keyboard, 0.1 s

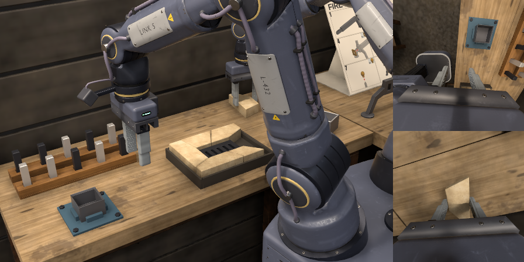R 128 611 1332, 0 100 0, -93 0 -37, 52. L -130 481 817, 0 100 0, -52 0 85, 50. Base. Camera 644, -1 47 88, 100 3 0

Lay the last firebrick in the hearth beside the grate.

R> r4 x12
